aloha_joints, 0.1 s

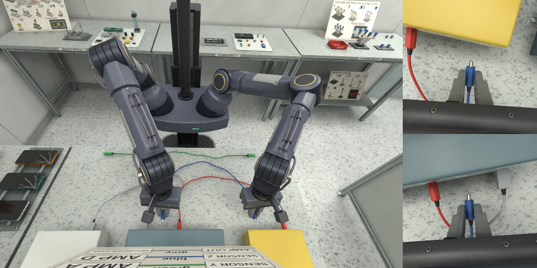R joints -23 54 -4 71 -25 54 38, 603 -37 866, 20 -2 -98, -8 -100 0, 13. L joints 34 55 58 79 -73 72 41, 600 260 864, 20 2 -98, 14 -99 0, 13. Torso joints 454. Base. Camera 778 56 1490, -63 4 -77, 0 100 5
[0.599, 0.963, 1.010, 1.380, -1.270, 1.257, 0.717, 0.11, -0.397, 0.945, -0.073, 1.240, -0.443, 0.936, 0.667, 0.11, 0.454, 0.000, 0.000, 0.000]

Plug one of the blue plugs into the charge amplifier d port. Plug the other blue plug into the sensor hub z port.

[0.602, 0.997, 1.009, 1.358, -1.279, 1.235, 0.587, 0.00, -0.370, 0.969, -0.048, 1.231, -0.457, 0.904, 0.578, 0.00, 0.454, 0.000, 0.000, 0.000]
